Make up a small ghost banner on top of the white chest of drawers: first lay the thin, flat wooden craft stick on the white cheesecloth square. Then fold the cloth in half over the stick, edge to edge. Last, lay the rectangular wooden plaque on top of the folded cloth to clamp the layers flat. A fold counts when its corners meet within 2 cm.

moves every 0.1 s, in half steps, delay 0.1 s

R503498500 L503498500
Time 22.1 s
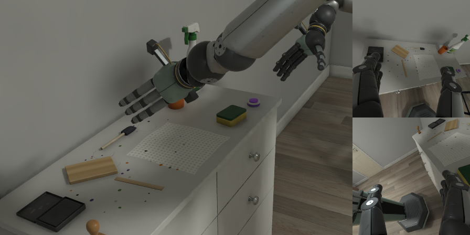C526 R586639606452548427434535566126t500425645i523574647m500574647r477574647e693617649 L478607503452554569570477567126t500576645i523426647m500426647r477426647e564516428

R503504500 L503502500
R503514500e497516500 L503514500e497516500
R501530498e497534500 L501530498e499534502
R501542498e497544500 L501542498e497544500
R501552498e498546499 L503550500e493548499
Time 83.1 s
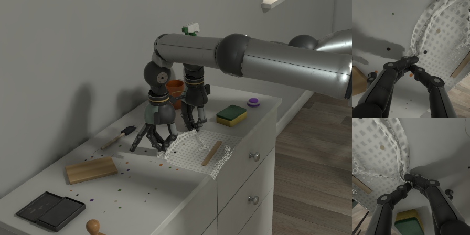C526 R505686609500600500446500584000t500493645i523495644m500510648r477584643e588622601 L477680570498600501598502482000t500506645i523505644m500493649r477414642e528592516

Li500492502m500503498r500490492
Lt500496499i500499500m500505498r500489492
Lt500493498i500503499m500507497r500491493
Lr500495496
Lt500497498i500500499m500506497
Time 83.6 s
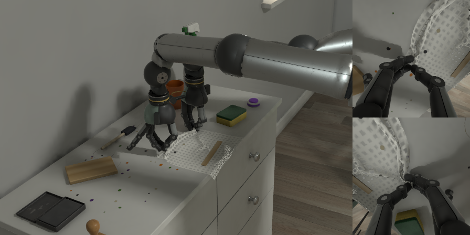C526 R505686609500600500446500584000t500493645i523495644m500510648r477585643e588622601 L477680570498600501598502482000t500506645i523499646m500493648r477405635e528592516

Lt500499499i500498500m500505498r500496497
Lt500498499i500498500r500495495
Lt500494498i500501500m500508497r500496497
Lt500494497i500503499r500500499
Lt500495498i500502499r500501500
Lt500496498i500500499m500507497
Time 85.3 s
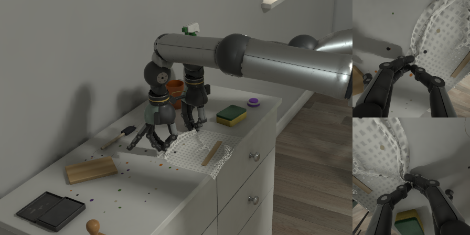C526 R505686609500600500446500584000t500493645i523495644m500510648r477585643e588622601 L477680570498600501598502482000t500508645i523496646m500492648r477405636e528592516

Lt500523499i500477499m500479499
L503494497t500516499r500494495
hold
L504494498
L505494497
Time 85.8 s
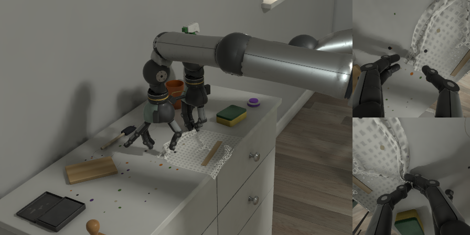C526 R505686609500600500446500584000t500493645i523495644m500510648r477585643e588622601 L477679570498600501598502482050t500535645i523466646m500467647r477399630e528591516

L503492497
hold
hold
hold
L505498497
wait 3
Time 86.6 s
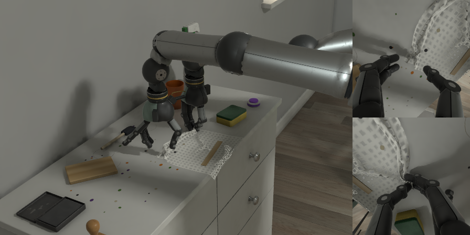C526 R505686609500600500446500584000t500493645i523495644m500510648r477585642e588622601 L476678570498600501598502482052t500536645i523466646m500466647r477398630e529591516

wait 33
Lt500502501i500496501m500498501
Lt500512503i500482502m500488502
Lt500523504i500461500m500474503
Lt500533500i500446488m500468500
Lt500530497i500453482m500472497
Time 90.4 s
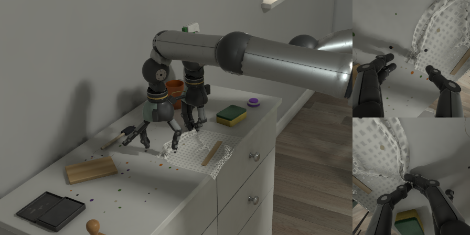C526 R505686609500600500446500584000t500493645i523495644m500510648r477585642e588622601 L476678570498600501598502482086t500551649i523437649m500448650r477398630e529591516

Lt500519497i500476487
Lt500510497i500488491
Li500493494
hold
hold
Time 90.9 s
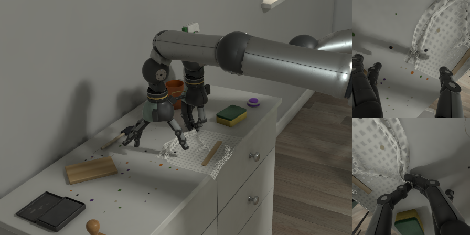C526 R505686609500600500446500584000t500493645i523495644m500510648r477585642e588622601 L476678570498600501598502482126t500574646i523400631m500426647r477398630e529591516

hold
Lt500498500m500503500
L507500498500502500500t500494500m500506500
L507500498500506500500t500491500m500509500
L505500497500508500500t500490500m500510500
L505500497500508500500t500490500m500510500
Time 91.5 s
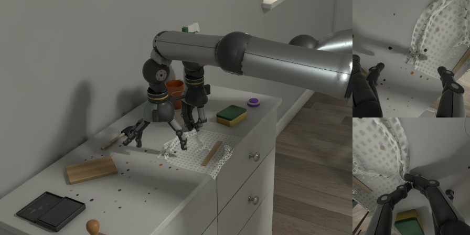C526 R505686609500600500446500584000t500493645i523495644m500510648r477585642e588622601 L477678570499600501598501478113t500566646i523398629m500436647r477398630e528591516

L505500497500510500500t500492500m500510500
L505500497500510500500t500494500m500510500
L505500497500510500500t500494499m500511500
L507500498500510500500t500494499m500511500
L507500498500508500500t500493499m500511500
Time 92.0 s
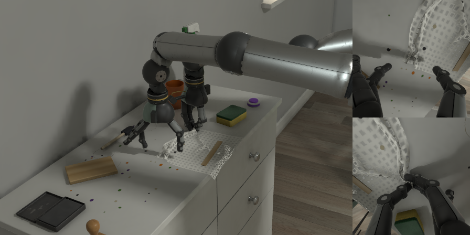C526 R505686609500600500446500584000t500493645i523495644m500510648r477585642e588622601 L477679570499600501595501469086t500556645i523398629m500452647r477398630e528591516

L505502497500508500500t500492500m500511500
L505502497500510500500t500491500m500512500
L505502497500510500500t500491500m500512500
L505500497500510500500t500491500m500512500
L507500498500510500500t500491500m500511500
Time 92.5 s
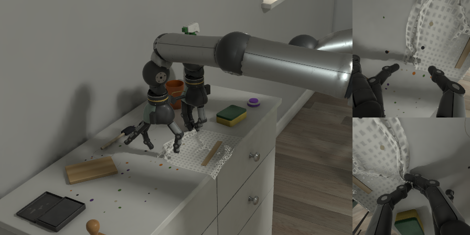C526 R505686609500600500446500584000t500493645i523495644m500510648r477586642e588622601 L477680569499600501592501461058t500545645i523398629m500469647r477398630e528591515

L507502498500508500500t500491500m500505500
L505506497499506502500t500490500m500505500
L504512498499504502500t500489500
L504518498500502500500t500488500m500502500
L504520498t500497499m500505499
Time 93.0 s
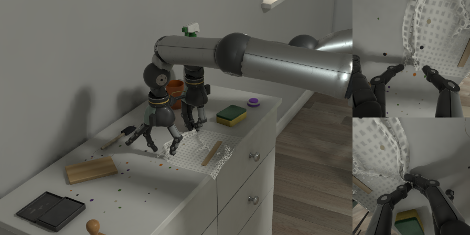C526 R505686609500600500446500584000t500493645i523495644m500510648r477586642e588622601 L477683569499600500590501456036t500531645i523398629m500477647r477398629e528592516

L504516498t500490497i500502502m500516494r500502502
L504512498t500497500i500499500m500499500r500500499
L507508498t500498500m500499500
L507504498t500499501m500492503r500498498
L504504498t500499501r500498498
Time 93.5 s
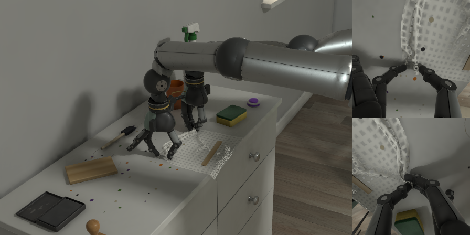C526 R505686609500600500446500584000t500493645i523495644m500510648r477586642e588622601 L477686569499600500590501456026t500525644i523397629m500481646r477401632e528594516

L504504498
Lt500499501m500497501
R506498500
Lm500497501r500497498
Lm500496501
Lm500496500r500496496
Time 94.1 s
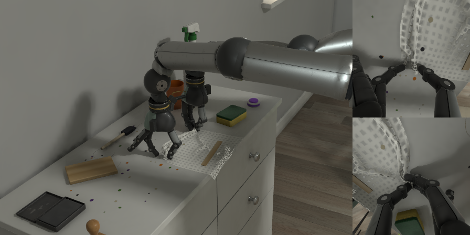C526 R505686609500600500446500584000t500493645i523495644m500510648r477586642e588623601 L477686569499600500590501456028t500524645i523397629m500479647r477401632e528594516

hold
Lr500498498
hold
hold
hold
L499504502t500505500m500495500
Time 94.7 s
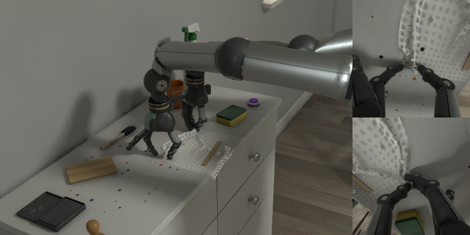C526 R505686609500600500446500584000t500493645i523495644m500510648r477586642e588623601 L477686569500600500590500456031t500524645i523397629m500476646r477397629e528594516

L495504503t500510500m500491500
L495504503t500512500m500491500
L495504503t500511500m500493500e509506521
Lt500509500e508506515
Lm500496501
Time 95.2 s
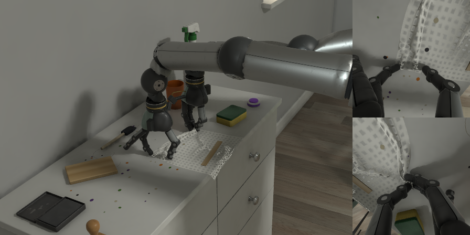C526 R505686609500600500446500584000t500493645i523495644m500510648r477586642e588623601 L475686570499600500590501456051t500535645i523397629m500467646r477397629e530595520

Lt500497500i500501501m500505500r500501501
Lt500486498i500504503m500518496r500504504
Lt500476494i500506505m500531490r500506505
Lt500474493i500506505m500531488r500506505
Lt500483496i500506505m500516495r500506505
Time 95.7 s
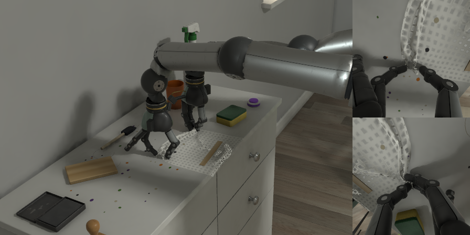C526 R505686609500600500446500584000t500493645i523495644m500510648r477586642e588623601 L475686570499600500590501456006t500518641i523402633m500494638r477403634e530595520

Lt500493500i500506505m500500503r500506505
Lt500499502i500507505m500494506r500507505
Lt500500502i500507505m500494505
Lt500502503i500504503m500495504
Lt500501502i500501501m500498502r500502501
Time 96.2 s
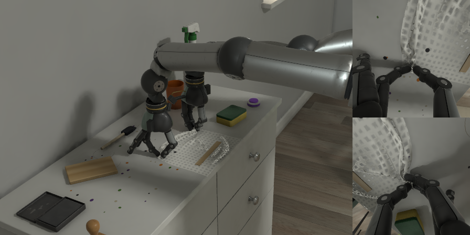C526 R505686609500600500446500584000t500493645i523495644m500510648r477586642e588623601 L475686570499600500590501456004t500513642i523411640m500491643r477411640e530595519

Lt500498500i500499499m500503499r500503502
L508500496t500497500m500505498r500504502
L510500495t500497500
Lt500497500i500498499m500503499r500503501
L508500496m500503500r500504502
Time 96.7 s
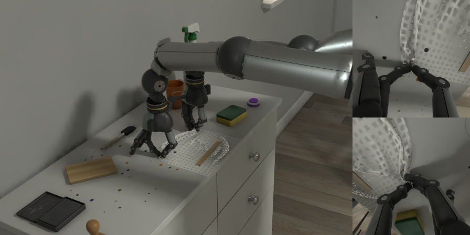C526 R505686609500600500446500584000t500493645i523495644m500510648r477586642e588623601 L476686570499600500590501456000t500510642i523414642m500493643r477416642e529594518

L508500496t500498500r500505502
L510500495t500498500m500504499r500505502
L510500495t500497499m500505498r500504502
L508500496
L508500496
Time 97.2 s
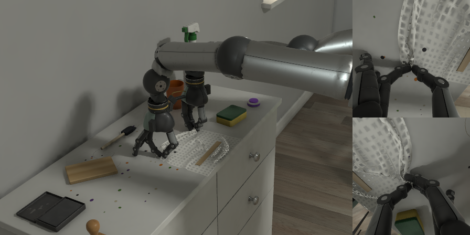C526 R505686609500600500446500584000t500493645i523495644m500510648r477586642e588623601 L477686570499600500590501456000t500510643i523412640m500493644r477422645e528594517

L508500496
L508500496
L508500496
L508500496
L508500496
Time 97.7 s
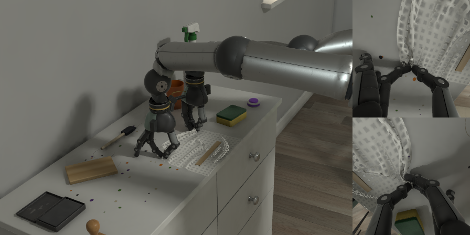C526 R505686609500600500446500584000t500493645i523495644m500510648r477587642e588623601 L478686569499600500590501456000t500510643i523412640m500493644r477422645e528593515

L508500496
L508498496
L508498496
L508500496
L508498496
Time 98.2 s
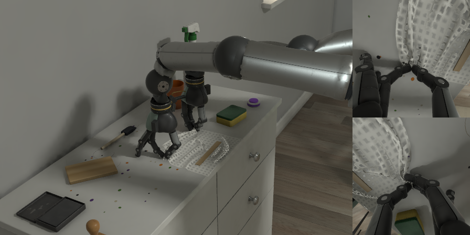C526 R505686609500600500446500584000t500493645i523495644m500510648r477587642e588623601 L479686569499600500590501456000t500510643i523412640m500493644r477422645e527592513

hold
hold
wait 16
L504494498
L504488498
L504484498
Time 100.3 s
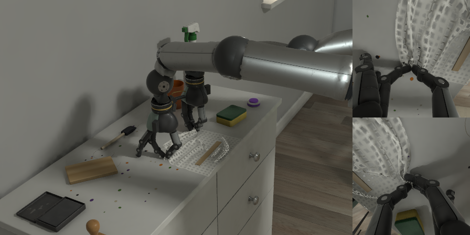C526 R505686609500600500446500584000t500493645i523495644m500510648r477587642e588623601 L479685568499600500590501456000t500510643i523412640m500493644r477422645e527592513

L504484498
L504486498
L504486498
L504486498
L504486498
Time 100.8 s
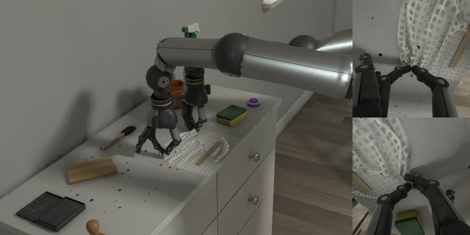C526 R505686609500600500446500584000t500493645i523495644m500510648r477587642e588623601 L479682568499600500590501456000t500510643i523412640m500493644r477422645e527590512

L504490498
hold
hold
hold
hold
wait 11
